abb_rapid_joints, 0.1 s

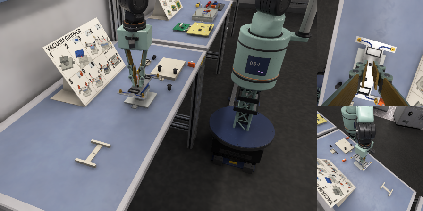R joints 34 47 85 0 48 138, 764 -490 112, 0 0 -100, 15 -99 0, 16. Torso joints 155. Base. Camera 1628 -59 682, -75 -29 -59, -36 93 0
MoveAbsJ [33.7,46.9,85.4,0.0,47.7,137.9], vmax, fine, tool0;
g_MoveTo 15.6;
Set_torso [155.0];
Set_base [0.0,0.0,0.0];

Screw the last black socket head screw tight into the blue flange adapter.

MoveAbsJ [33.8,46.9,85.3,0.0,47.8,117.9], vmax, fine, tool0;
Set_base [-0.1,0.0,0.0];
